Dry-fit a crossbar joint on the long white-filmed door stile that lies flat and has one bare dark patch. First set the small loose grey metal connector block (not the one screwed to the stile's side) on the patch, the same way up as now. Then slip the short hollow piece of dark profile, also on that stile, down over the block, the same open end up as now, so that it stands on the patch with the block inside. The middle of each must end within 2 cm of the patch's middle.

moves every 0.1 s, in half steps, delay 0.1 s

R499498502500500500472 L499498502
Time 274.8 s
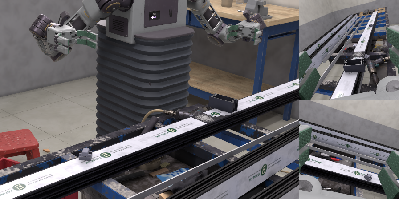C520 R448598644572507431431500428112e402635775 L600606736456507411410496544112e600635879

R506500492495496503500
R516506477485488508500
R528514453474480515500
R539524431468476520500
R549526416467474524500
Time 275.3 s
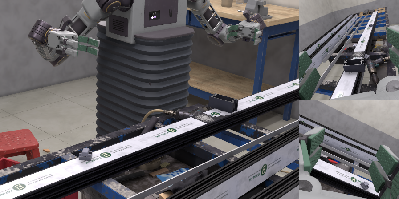C520 R452601637578504438439485422084e402638766 L600606736456507411410496544112e600635879

R556526408466474529500
R557524404465474533500
R556524401464474537500
R552524403465476541500
R548526405469476547500
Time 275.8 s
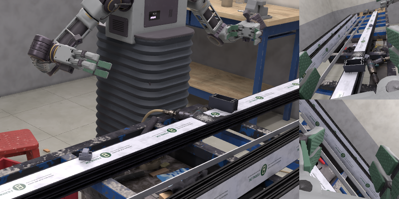C520 R467609611590511457470446422084e402638732 L600606736456507411410496544112e600635879

R542536410472476549500
R534550416474476553500e492416391
R523558426475478558500
R511558434477480559500
R501552446480480559500
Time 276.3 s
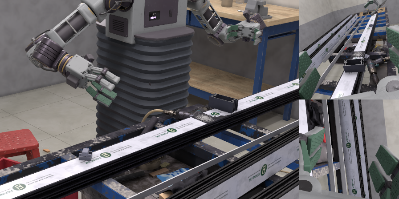C520 R476622588585544472518425436084e402620702 L600606735456507411410496544112e600635879

R492544457483482558500
R484536466482482556500
R479534475484482554500
R476532482484482554500
R473530488482480556500
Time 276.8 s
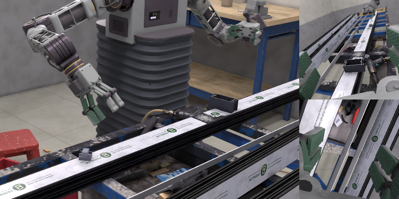C520 R473634578559577476564437456084e403599687 L600606736456507411410496544112e599635879

R470530493481478557500
R468530494483476558500
R471528494484476557500
R475522492486480551500
R480520493489482548500
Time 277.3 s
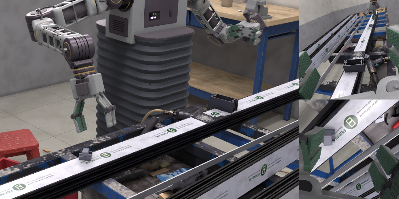C520 R465643575521594472594473481084e406590681 L600606736456507411410496544112e599635879

R485516496491486539500
R491510498493488530500
R496504499495494519500
R499498502498498509500
hold
